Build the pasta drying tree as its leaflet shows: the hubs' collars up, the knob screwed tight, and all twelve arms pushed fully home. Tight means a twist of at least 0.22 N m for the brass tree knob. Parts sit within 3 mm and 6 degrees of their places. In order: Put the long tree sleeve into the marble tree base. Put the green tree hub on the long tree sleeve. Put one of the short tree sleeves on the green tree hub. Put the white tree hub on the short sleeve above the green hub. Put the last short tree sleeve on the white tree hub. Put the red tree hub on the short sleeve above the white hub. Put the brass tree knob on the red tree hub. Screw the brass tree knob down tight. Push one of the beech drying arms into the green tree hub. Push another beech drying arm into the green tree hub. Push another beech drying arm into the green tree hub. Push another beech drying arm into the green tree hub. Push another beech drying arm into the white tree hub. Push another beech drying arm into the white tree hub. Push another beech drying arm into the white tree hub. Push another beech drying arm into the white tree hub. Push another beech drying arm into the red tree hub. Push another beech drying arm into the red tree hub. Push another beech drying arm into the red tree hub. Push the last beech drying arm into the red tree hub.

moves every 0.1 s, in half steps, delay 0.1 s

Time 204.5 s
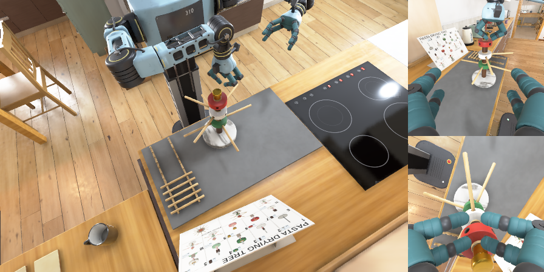C561 R506653391509599492576488436013t519484608i519514607m481514607r481486607e430605369 L563647440441527424422504562100t519558631i519442631m481442631r481558631e548638542

R422466422488516492500e407484485
R409504415491514493500
R399540410491512493500
R395568410493510494500
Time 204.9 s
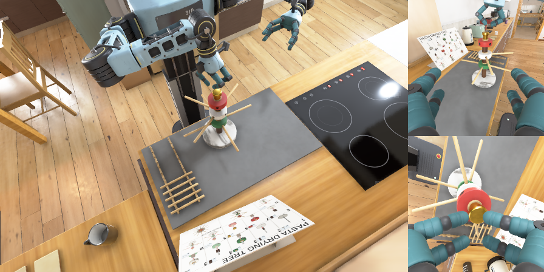C561 R493645376514598484569479431016t519484609i519516609m481516609r481484609e410604365 L563647440441527424422504562100t519558631i519442631m481442631r481558631e548638542

R395588412494508496500
R399600415495508498500
R404608417495508498500
R409612419495510498500e407548522
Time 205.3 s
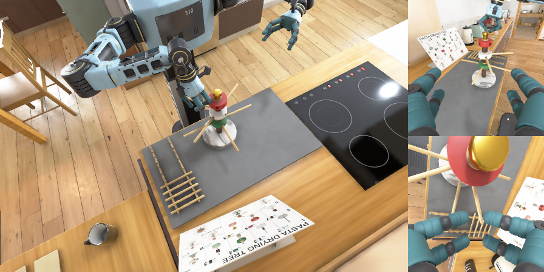C561 R477660361516597480565475428016t519484609i519516609m481516609r481484609e390613366 L562647440441527424422504562100t519558631i519442631m481442631r481558631e548638542

R415616417497512497500
R419618417497514497500
R427622416497514497500
R434626415497516497500
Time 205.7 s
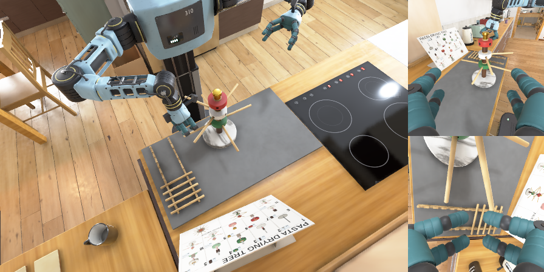C561 R464679347516596478559472424016t519484609i519516609m481516609r481484609e378621370 L562647440441527424422504562100t519558631i519442631m481442631r481558631e548638542

R440630415497518497500
R444632415497518497500e495538504
R452624423497518497500
R460612432497516497500
